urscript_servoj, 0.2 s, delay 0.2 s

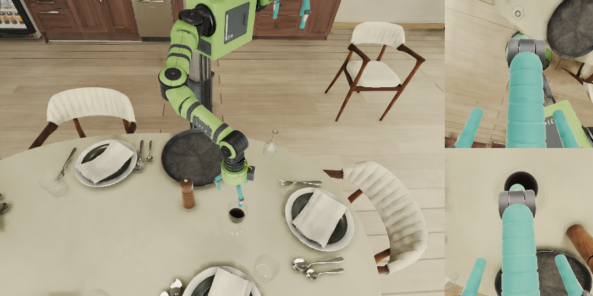R joints 73 58 -81 59 85 -73 3, 548 -481 191, 12 0 -99, -5 -100 0, 102. L joints 127 -6 -78 56 118 -115 72, 408 -70 602, 0 0 -100, 0 -100 0, 102. Torso joints 810. Camera 786 -855 937, -41 50 -76, 75 67 4
servoj([1.2708, 1.0142, -1.4210, 1.0286, 1.4855, -1.2817, 0.0558]) # right
rq_move(0) # right
servoj([2.2089, -0.0984, -1.3619, 0.9710, 2.0619, -2.0096, 1.2491]) # left
rq_move(0) # left
set_torso([0.810])

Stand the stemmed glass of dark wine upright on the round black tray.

servoj([1.3012, 0.9696, -1.4729, 0.9983, 1.4374, -1.2671, 0.0409]) # right
servoj([2.2083, -0.0984, -1.3621, 0.9718, 2.0622, -2.0090, 1.2502]) # left
